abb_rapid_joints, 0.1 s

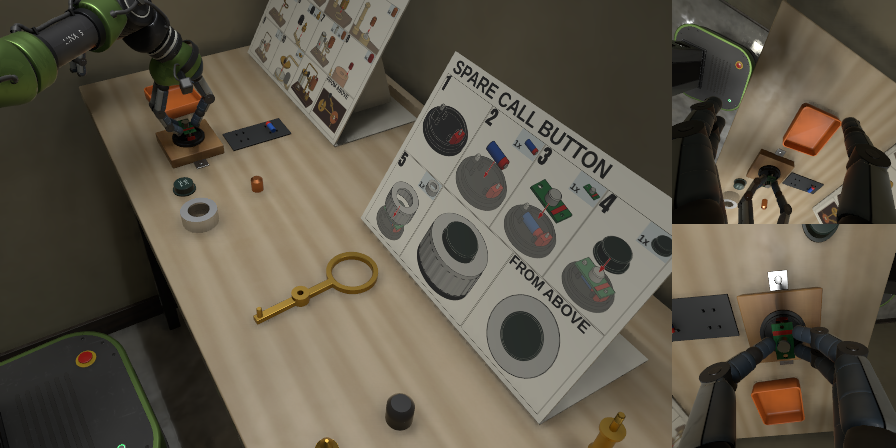R joints -38 6 79 -29 -58 -129, 475 36 56, -2 1 -100, -100 6 2, 19, tips 0 -18 145, 12 17 146, -12 18 146. L joints 1 -17 113 -15 -59 -157, 417 249 118, 0 0 -100, 94 34 0, 126, tips 0 75 145, 12 -74 147, -12 -74 147. Torso joints 790. Base. Camera 202 -907 683, 39 62 -68, 84 -54 0
T_ROB_R: MoveAbsJ [-38.2,6.5,79.3,-29.0,-58.4,-128.8], vmax, fine, tool0;
T_ROB_R: g_MoveTo 18.5;
T_ROB_R: Set_thumb [0.0,-17.9,144.5];
T_ROB_R: Set_index [11.5,17.4,146.2];
T_ROB_R: Set_middle [-11.5,18.0,145.9];
T_ROB_L: MoveAbsJ [0.7,-17.2,113.3,-14.5,-58.6,-157.4], vmax, fine, tool0;
T_ROB_L: g_MoveTo 126.1;
T_ROB_L: Set_thumb [0.0,75.2,145.4];
T_ROB_L: Set_index [11.5,-74.1,146.5];
T_ROB_L: Set_middle [-11.5,-74.1,146.5];
Set_torso [790.1];
Set_base [0.0,0.0,0.0];

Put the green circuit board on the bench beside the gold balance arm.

T_ROB_R: MoveAbsJ [-38.2,6.4,80.4,-28.7,-59.2,-129.4], vmax, fine, tool0;
T_ROB_R: g_MoveTo 3.6;
T_ROB_R: Set_thumb [0.0,-14.3,143.5];
T_ROB_R: Set_index [11.5,13.8,145.3];
T_ROB_R: Set_middle [-11.5,16.0,145.4];
Set_base [0.1,0.0,0.0];
